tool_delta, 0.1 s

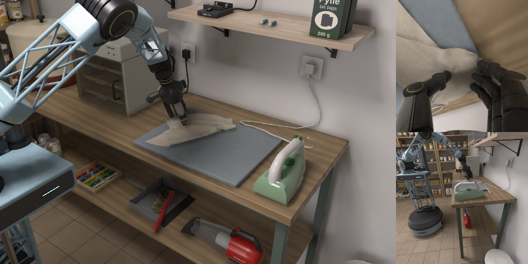R -71 725 1386, 25 94 22, -36 -12 93, 44, tips 0 -36 175, 30 41 178, 0 32 178, -30 31 178. Camera 1631, 0 50 87, 100 0 0

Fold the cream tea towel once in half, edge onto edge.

R499498497502500499502t500498500i500494500m500500500r500500500
